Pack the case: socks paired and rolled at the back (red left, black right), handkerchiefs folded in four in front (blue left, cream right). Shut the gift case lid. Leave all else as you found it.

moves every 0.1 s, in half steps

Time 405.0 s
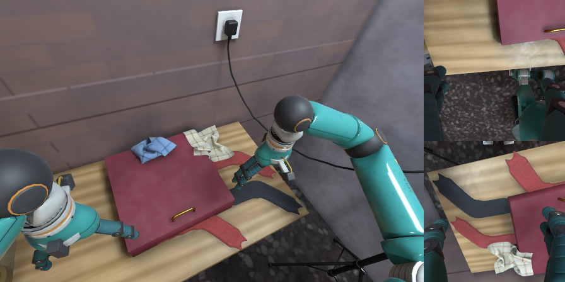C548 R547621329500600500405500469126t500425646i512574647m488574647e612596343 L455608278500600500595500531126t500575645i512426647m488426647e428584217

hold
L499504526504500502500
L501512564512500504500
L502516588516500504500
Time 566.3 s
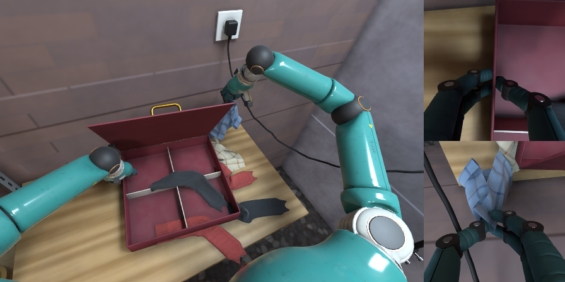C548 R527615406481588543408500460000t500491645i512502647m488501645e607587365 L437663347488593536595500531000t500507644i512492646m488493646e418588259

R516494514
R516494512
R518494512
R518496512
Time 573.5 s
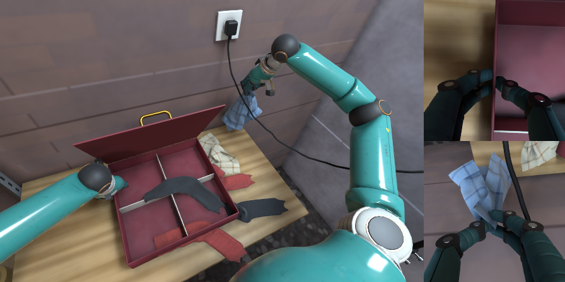C548 R544610415481588543408500460000t500491645i512502647m488501645e618586362 L433663333483593534590501544000t500507645i512492646m488493646e415588247

L506496502500498498500t500492497i500507497m500507497
L506480504502498500500t500501500i500499500m500499500
L504464506
L504456508504500502500t500501499i500499499m500500499
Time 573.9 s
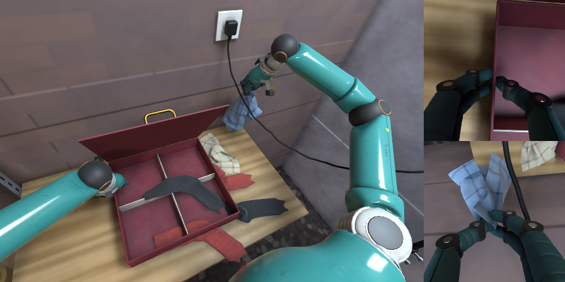C548 R544610415481588543408500460000t500491645i512502647m488501645e618586362 L433660334482592534590500545002t500509645i512490646m488490647e415587247

L504458508506502502500t500499499i500501499m500502499
L512458514512506504500t500505500i500495500m500497499e504484492
L518458518518510508500t500506501e502484492
L519458522522512510500t500507501i500494501m500494501
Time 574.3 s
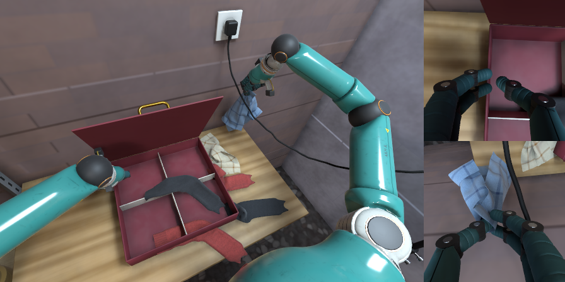C548 R544610415481588543408500460000t500491645i512502647m488501645e618586362 L436650337481588543591500541007t500512645i512488646m488489646e415584246

L520460520522512508500t500503501i500498501m500497501
L520462520522512508500t500502500
L519454524524512509500m500499500
L517450524524512509500
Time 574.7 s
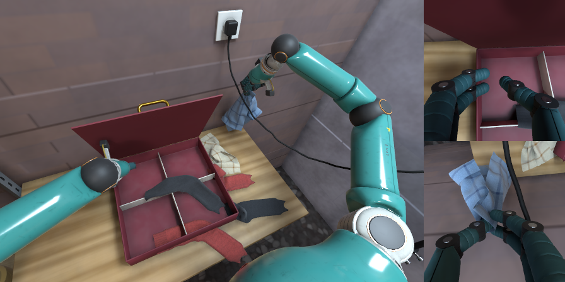C548 R544610415481588543408500460000t500491645i512502647m488501645e619586362 L440641343479578559595500532013t500516645i512485647m488486646e415583244

L515446524522512506500
L513442524522510504500t500499500
L511440524522510504500t500499500i500501500
L509442524522510506500t500497499i500503499m500503499
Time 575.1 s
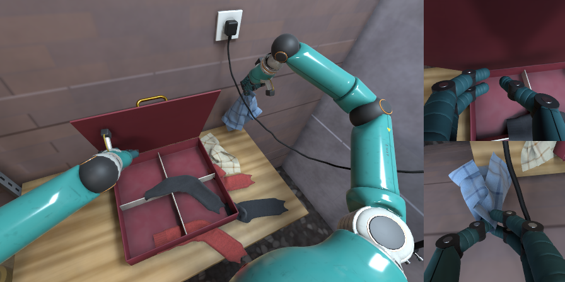C548 R544610415481588543408500460000t500491645i512502647m488501645e619586362 L443628348482566573597500525013t500515645i512486647m488485646e415582242

L509444524522510506500t500499500i500501500m500501500e504490492
L502448522518506504500i500499500
L494450522512502502500t500501501
L493452524510502502500
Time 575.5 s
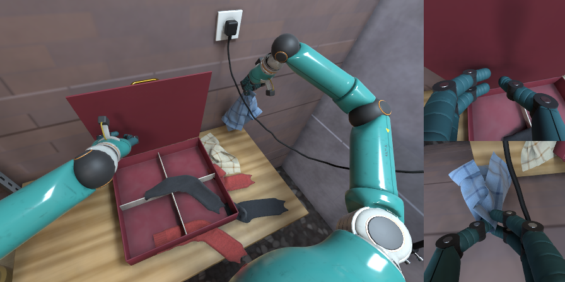C548 R544610415481588543408500460000t500491645i512502647m488501645e618586362 L443616353483555582598500520011t500515645i512486646m488486646e416581241

L493454526510500502500
L493454526512500502500
L493454526510500502500
L491466524506500502500
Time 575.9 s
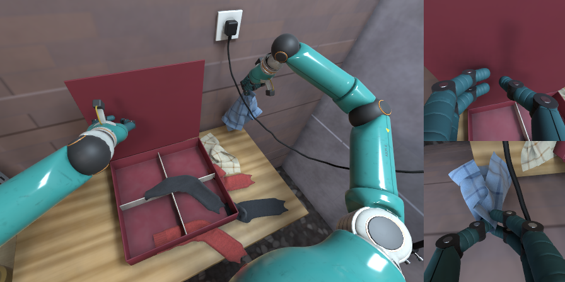C548 R544610415481588543408500460000t500491645i512502647m488501645e618586362 L442606359483548586598500520012t500515646i512486647m488486646e417579243

L492478520
L490482520
L490482520
L494488518
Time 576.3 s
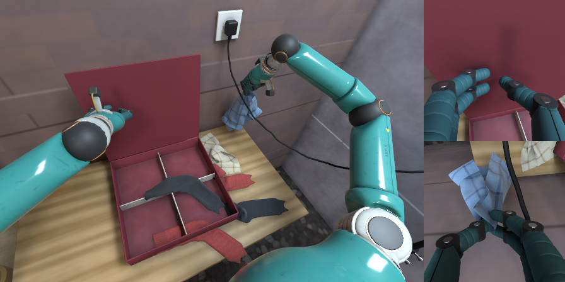C548 R544610415481588543408500460000t500491645i512502647m488501645e618586362 L440601364482547586598501520012t500515646i512486647m488486646e418578246

L496494514
L494494510e504492504
L494494508
hold
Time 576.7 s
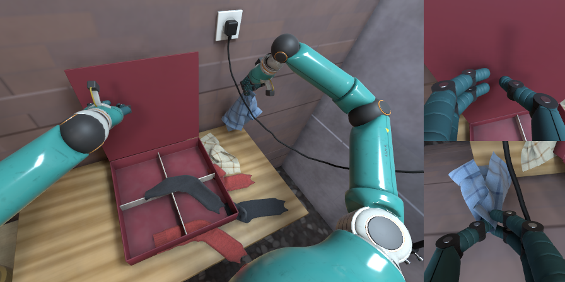C548 R544610415481588543408500460000t500491645i512502647m488501645e618586362 L439599366482547586598501520012t500515646i512486647m488486646e418577248

hold
hold
hold
L498500506
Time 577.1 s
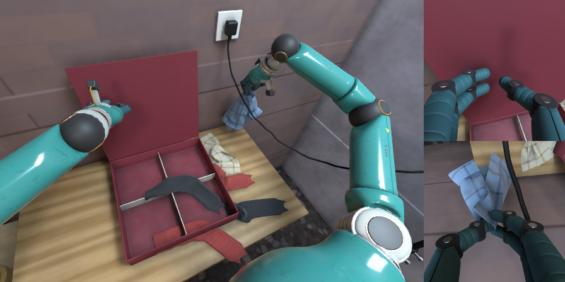C548 R544610415481588543408500460000t500491645i512502647m488501645e618586362 L439599366482547586598501520012t500515646i512486647m488486646e418577248

L496500510
hold
L498500502
hold
hold
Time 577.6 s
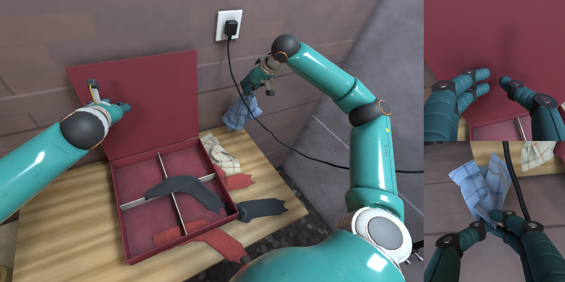C548 R544610415481588543408500460000t500491645i512502647m488501645e618586362 L438599368482547586598501520012t500515646i512486647m488486646e419577249

L496500506
L494500510
L496500508
hold
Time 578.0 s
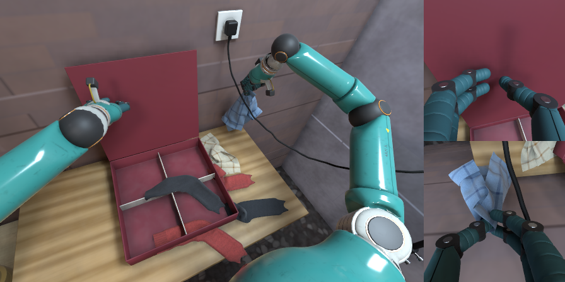C548 R544610415481588543408500460000t500491645i512502647m488501645e618586362 L437599369482547586598500520012t500515646i512487646m488486646e419577249

hold
R493476474 L512502486502506500500t500504500i500494501m500495500
R485450448 L523504469504514500500i500493501m500496500
R483438434 L527508459506516500500t500508499i500491500m500492500
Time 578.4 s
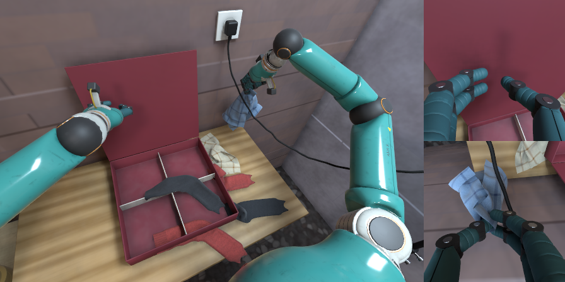C548 R542603408481588543408500460000t500491645i512502647m488501645e618584362 L441600365488545588599500514019t500519646i512482647m488483646e418578246

R485442434 L527508461504516500500t500506500i500494500
R493466460 L519506476502510500500
R498488488 Lt500502500i500499500
L502502502
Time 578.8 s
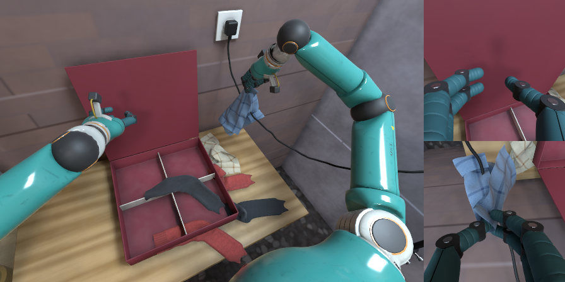C548 R541597401481588543408500460000t500491645i512502647m488501645e616580361 L444601360493544590600500508029t500524646i512477647m488478646e416580240

hold
hold
B500498500
B499492499
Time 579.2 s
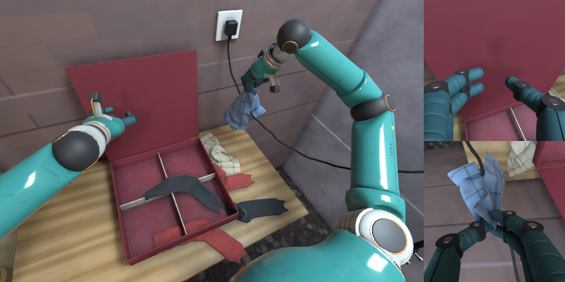C548 R541597401481588543408500460000t500491645i512502647m488501645e616580361 L444601360493544590600500508030t500524645i512477647m488477646e417580241

B499483498
B498476496
B498472495
B498472495
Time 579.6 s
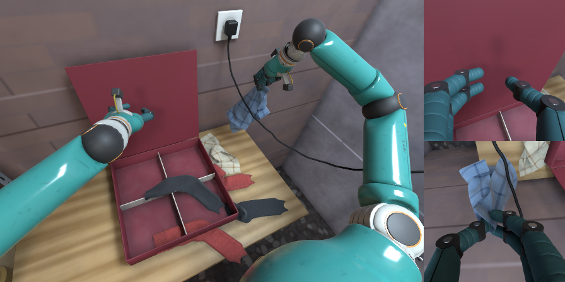C548 R553597405482588543408500461000t500491645i512502647m488501645e626580364 L456601366494544590600500507030t500524645i512477647m488477646e425580246

B498475496
B499482498
B500491499
hold
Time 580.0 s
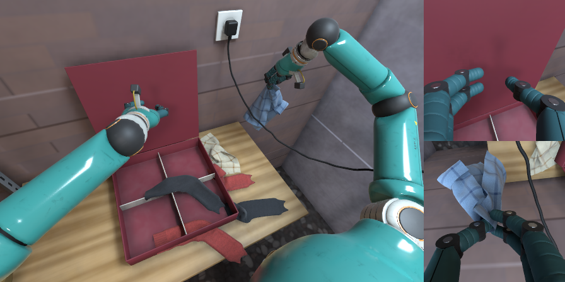C548 R561597408482588543408500461000t500491645i512502647m488501645e635580367 L463601370494544590600500506030t500524645i512477647m488477646e433580250

hold
hold
hold
hold
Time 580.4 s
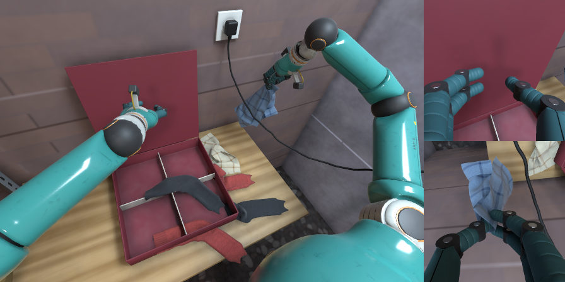C548 R560597408482588543408500461000t500491645i512502647m488501645e634580367 L462601369495544590600500506030t500524645i512477647m488477646e433580250

hold
hold
hold
hold
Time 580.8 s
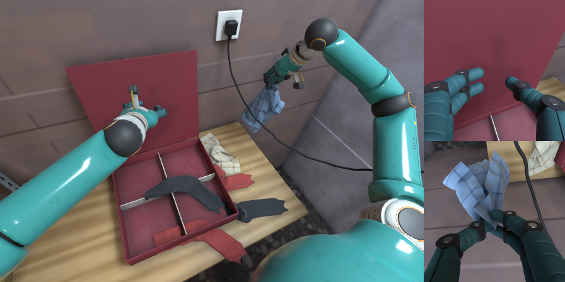C548 R560597408482588543408500461000t500491645i512502647m488501645e634580367 L462601369495544590600500506030t500524645i512477647m488477646e433580250

hold
hold
hold
hold
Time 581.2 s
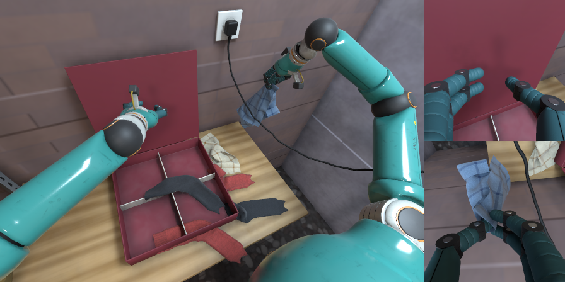C548 R560597408482588543408500461000t500491645i512502647m488501645e634580367 L462601369495544590600500506030t500524645i512477647m488477646e433580250

hold
hold
R490494484502496502500 L516508488506514498500t500501500i500499500m500499500
R481490468504492504500 L535518477512528494500i500498500m500498500
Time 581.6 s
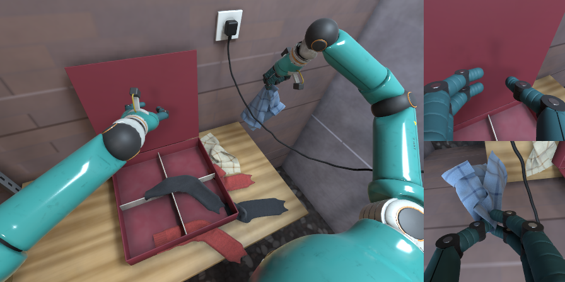C548 R559596406480588543409499460000t500491645i512502647m488501645e634580367 L465602368501542591600499499031t500524645i512477647m488477646e432581248

R477486459506490506500 L539522469516532492500t500501500
R479488460506488506500 L541522469516534494500t500502500m500498500
R479490462506488506500 L541522471516534494500i500499500
R481492464506490506500 L539522475514532494500i500499500
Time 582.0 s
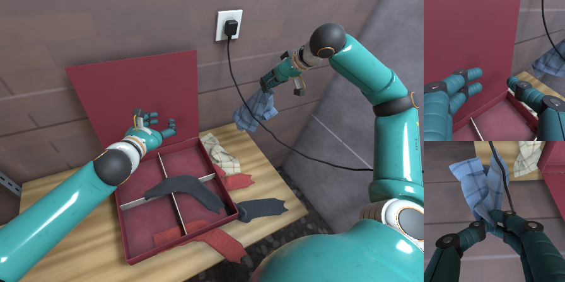C548 R554594397473585546412498452000t500491645i512502647m488501645e635580366 L474607361526530592597496474034t500526645i512475647m488475646e431585239

R485492472504492504500 L528518481510524494500t500501500i500499500m500499500
R490494482502494504500 L520510486506516496500
R490496486 L518508490506514498500
R492498486500496502500 L520508492506514498500e506482500
